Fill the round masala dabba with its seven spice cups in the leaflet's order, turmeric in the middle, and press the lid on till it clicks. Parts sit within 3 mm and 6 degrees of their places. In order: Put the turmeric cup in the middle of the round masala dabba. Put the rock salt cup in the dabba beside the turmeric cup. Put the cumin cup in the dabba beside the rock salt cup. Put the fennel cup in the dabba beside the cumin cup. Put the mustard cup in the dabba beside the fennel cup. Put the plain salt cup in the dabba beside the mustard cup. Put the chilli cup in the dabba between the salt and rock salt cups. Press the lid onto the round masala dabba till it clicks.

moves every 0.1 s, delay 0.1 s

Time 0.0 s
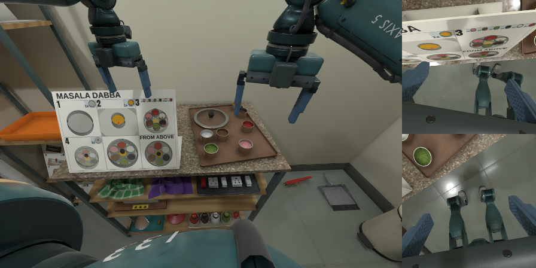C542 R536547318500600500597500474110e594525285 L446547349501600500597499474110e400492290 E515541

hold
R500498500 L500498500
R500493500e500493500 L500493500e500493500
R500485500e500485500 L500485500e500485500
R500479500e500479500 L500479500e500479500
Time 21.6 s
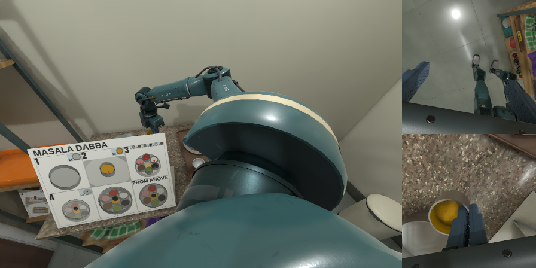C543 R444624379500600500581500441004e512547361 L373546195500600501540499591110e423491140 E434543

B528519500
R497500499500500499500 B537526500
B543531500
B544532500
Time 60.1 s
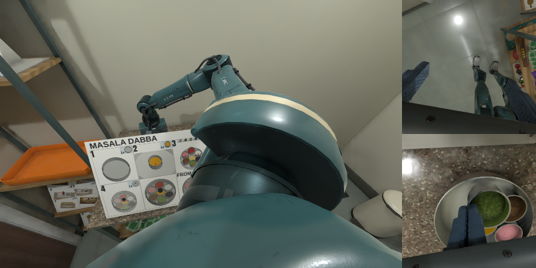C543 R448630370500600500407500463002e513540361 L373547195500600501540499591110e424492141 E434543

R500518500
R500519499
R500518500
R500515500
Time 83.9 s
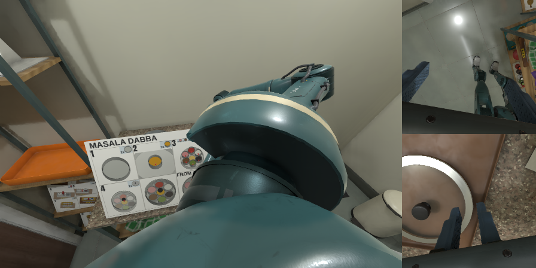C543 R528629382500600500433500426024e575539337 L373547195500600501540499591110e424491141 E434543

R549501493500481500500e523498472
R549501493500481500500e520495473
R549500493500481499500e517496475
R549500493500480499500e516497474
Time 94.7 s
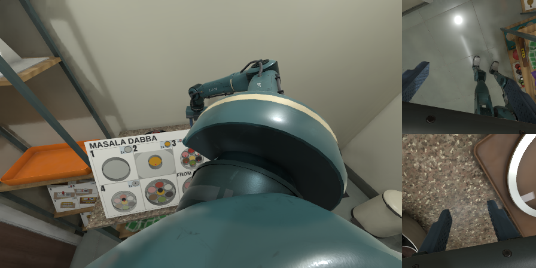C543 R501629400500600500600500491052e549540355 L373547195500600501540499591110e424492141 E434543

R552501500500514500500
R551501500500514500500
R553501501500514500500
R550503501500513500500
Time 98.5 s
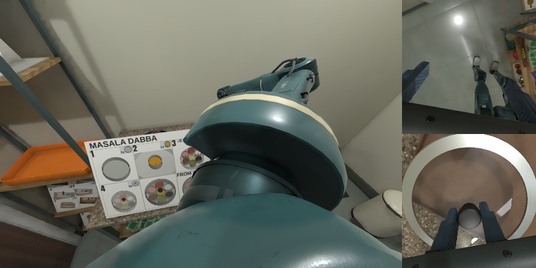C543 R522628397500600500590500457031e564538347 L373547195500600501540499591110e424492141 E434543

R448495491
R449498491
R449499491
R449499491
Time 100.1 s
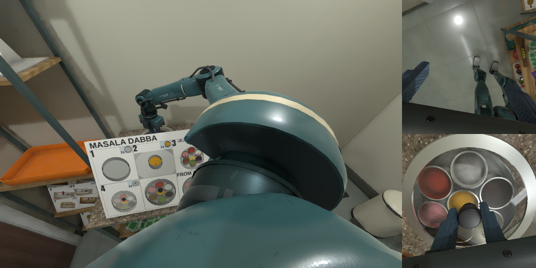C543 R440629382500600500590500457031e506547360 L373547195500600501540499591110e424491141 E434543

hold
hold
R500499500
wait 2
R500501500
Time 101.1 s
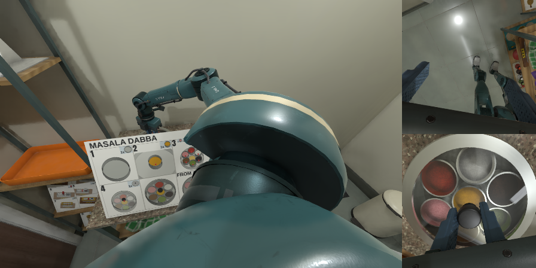C543 R439631383501600501590500457031e504548359 L373547195500600501540499591110e424491141 E434543

R500504500
R500503500
R500503500
R500504500
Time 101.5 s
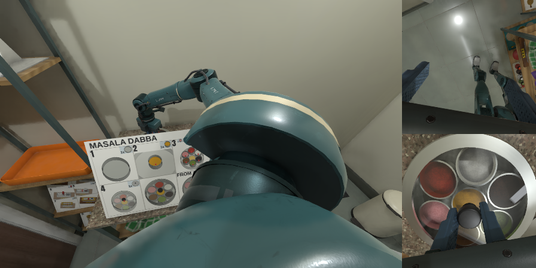C543 R439633383501600501590500457031e503549359 L373547195500600501540499591110e424491141 E434543

R500504500
R500503499
R500502499
R500503500
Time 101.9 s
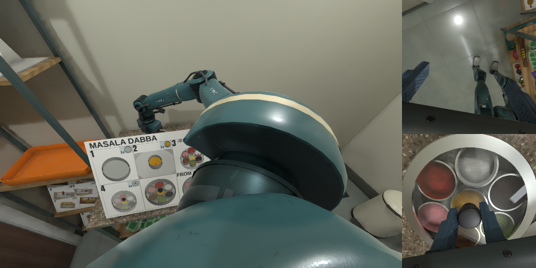C543 R439635383501600501590500457031e503550359 L373547195500600501540499591110e424492141 E434543

R500504500
R500505500
R500507500
R500508500
R500509500
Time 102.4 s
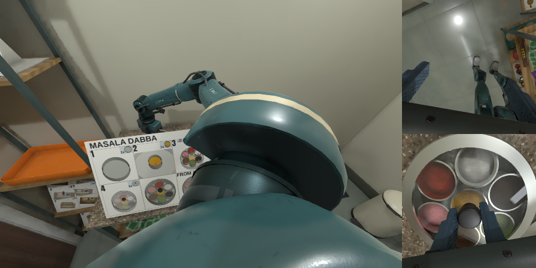C543 R438635383501600501590500457031e502550359 L373547195500600501540499591110e423492141 E434543

R500511500
R500512500
R499501501
R500501500
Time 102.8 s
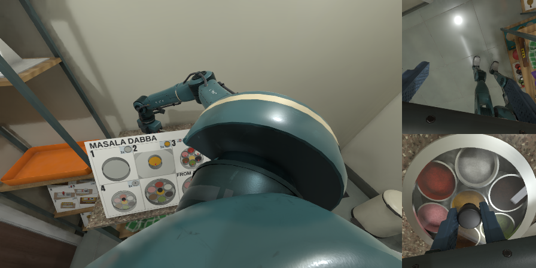C543 R438635383500600501590500457031e502550360 L373547195500600501540499591110e423492141 E434543

hold
hold
hold
hold
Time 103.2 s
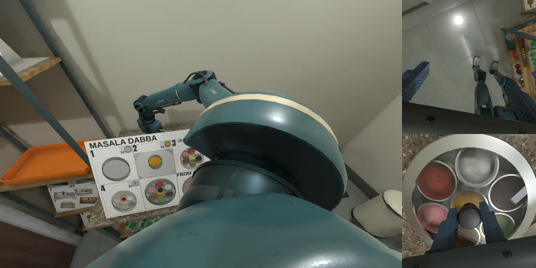C543 R439635383501600501590500457031e503550359 L373547195500600501540499591110e424492141 E434543

R500500500
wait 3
R500500500500500500521
hold
hold
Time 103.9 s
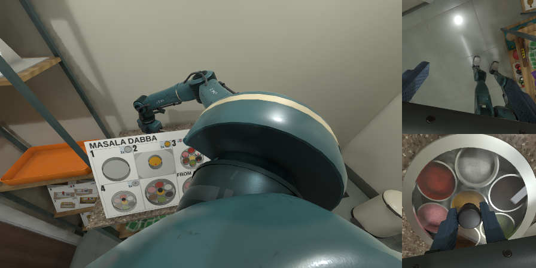C543 R439635383501600501590500457040e503550359 L373547195500600501540499591110e424491141 E434543

hold
hold
hold
R500498499499500500500
R501490499
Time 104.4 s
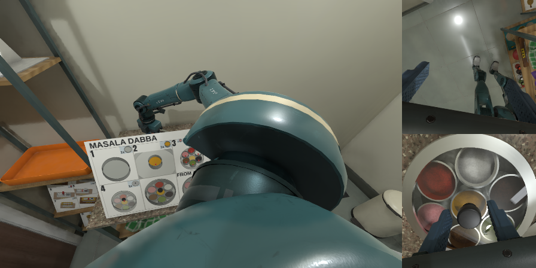C543 R439635383501600501590500457052e503550359 L373547195500600501540499591110e424491141 E434543

R501481500499500501500
R506471501
R513463502500500500528
R522460504
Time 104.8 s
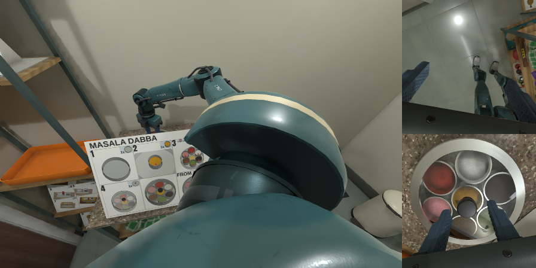C543 R442623383500600500590500457057e509545361 L373547195500600501540499591110e424492141 E434543

R530461506
R535468507499500500500
R536478506
R536488506
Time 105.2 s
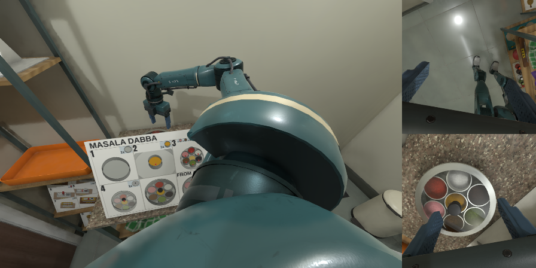C543 R455609386499600500590501457080e525541361 L373547195500600501540499591110e424492141 E434543

R536495507
R534499507
R531500505
R522500503
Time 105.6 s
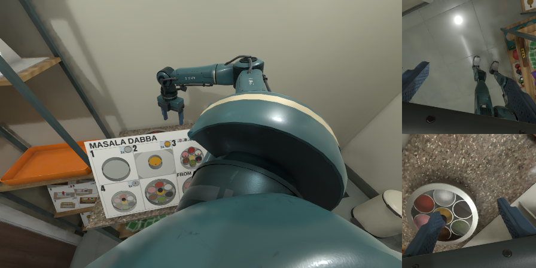C543 R470608388500600500590501457080e537540359 L373547195500600501540499591110e424492141 E434543

R512501502
R505501501
R502500501
hold
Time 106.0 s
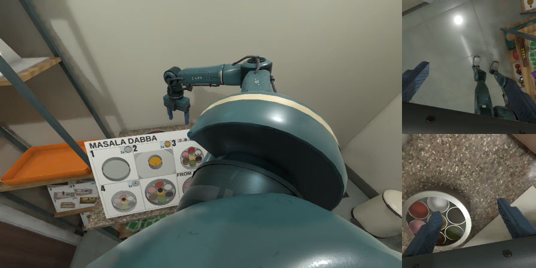C543 R473608389500600500590500457080e540540358 L373547195500600501540499591110e424491141 E434543

hold
hold
hold
hold
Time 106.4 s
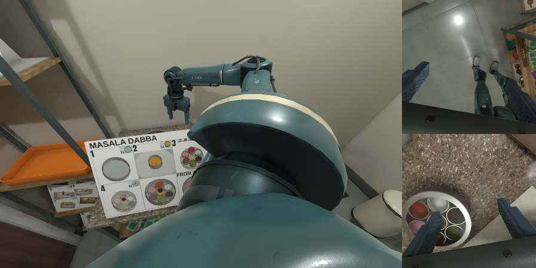C543 R473608389500600500590500457080e540540358 L373547195500600501540499591110e424492141 E434543

hold
hold
hold
hold
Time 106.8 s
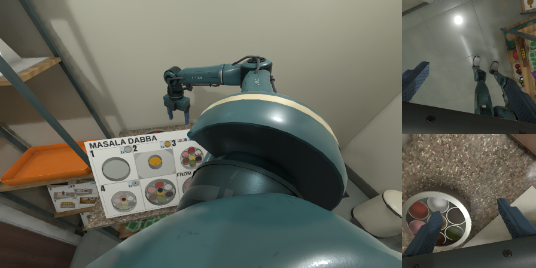C543 R473608389500600500590500457080e540540358 L373547195500600501540499591110e424492141 E434543

done
